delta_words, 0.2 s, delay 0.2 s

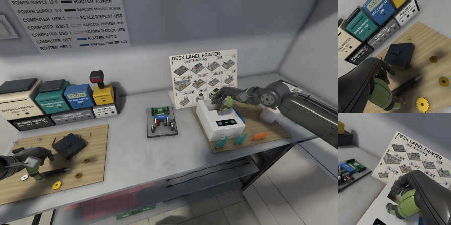R 216 409 471, -31 94 16, -32 -26 91, 30, tips 15 24 124, 21 69 126, 4 69 125, -12 70 122, -28 72 109. L -453 507 233, 0 100 0, 23 0 -97, 40, tips 15 -9 124, 15 -84 125, 6 -43 74, -9 -40 66, -21 -39 59. Base. Head 0 44. Camera 1381, 0 69 72, 100 0 0

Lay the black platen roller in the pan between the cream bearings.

R right 0 close 1t500500500i500500500r500500500l500500500 L right 2 open 1t500500500i500500500m500499500r500500499l500500500 B500500500 E501500
